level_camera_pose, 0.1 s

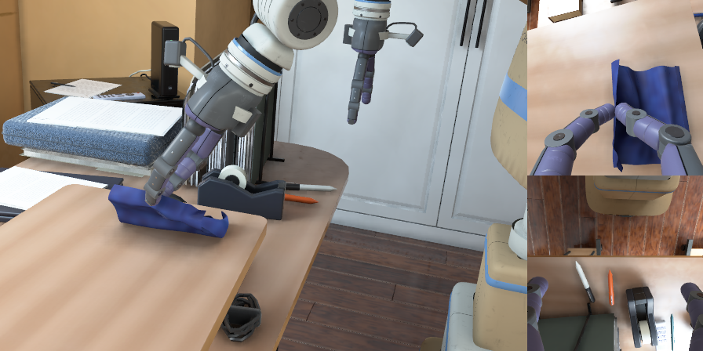R 185 271 1097, 0 100 0, -29 0 -96, 126, tips 0 -74 146, 0 74 147. L -90 266 646, -53 85 0, 32 20 93, 0, tips 0 8 147, 0 -7 148. Camera 1222, 2 35 94, 100 -7 0
R546568524500600500471500404126t500500500i500500500 L477567411447585500532520593000t500500500i500500500

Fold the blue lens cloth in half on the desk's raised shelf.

L479566416445583495531526591000t500494498i500509496
